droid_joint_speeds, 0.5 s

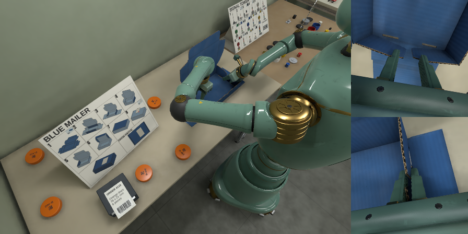R joints 63 37 -96 112 40 -86 114, 480 -132 20, 62 3 -79, 4 -100 0, 9. L joints 78 31 -90 98 103 -100 11, 462 127 74, 1 0 -100, -100 -4 -1, 36. Torso joints 337. Base. Camera 54 664 868, 41 -37 -83, -67 -75 1

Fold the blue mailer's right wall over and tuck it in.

[-0.02, -0.02, 0.00, -0.03, -0.02, -0.01, 0.00, 0.89, 0.00, 0.00, 0.00, 0.00, 0.01, 0.00, 0.00, 0.67, -0.001, 0.000, 0.000, 0.000]
